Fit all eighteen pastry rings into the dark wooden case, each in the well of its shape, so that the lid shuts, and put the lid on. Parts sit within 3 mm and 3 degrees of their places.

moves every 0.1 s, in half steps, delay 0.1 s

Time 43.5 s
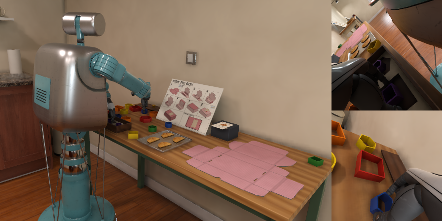C516 R468634718501600500505500600021t515521624i515571625m507544565e470574623 L417632648497600501429497570035t515487625i515418626m506456574e340604691

R496432490500484500500e545466487 L507450526500504500500i500501500
R488438468500476500500e551480470 L514460552500506500500i500502500
R477462435499474501500 L519480579499510499500e506474534
R469486410499472501500 L524498596499512499500
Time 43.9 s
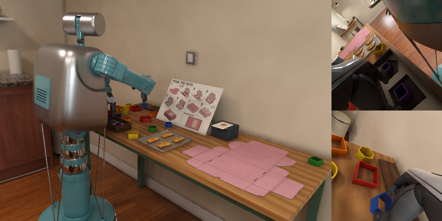C516 R466622713501600500493500600021t515521624i515571625m507544563e481571616 L419623656498600501431498573035t515487625i515418626m506456574e344600697

R464498399499470501500 L524504599499512499500
R461502398499470501500 L521508591500510497500
R461502401499470501500 L518514578500508497500
R463502401499470501500 L512522553499506499500
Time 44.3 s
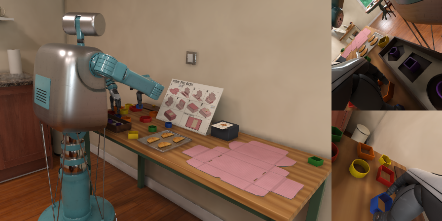C516 R458621693501600501473500596021t515521624i515571625m507544563e490575600 L424624675500600500437500578035t515487625i515419626m506456574e344595703

R465500400499470501500 L507530526500506500500
R464500399499470501500 L502528509
R461502401499470501500e525496438
R462502403499470501500
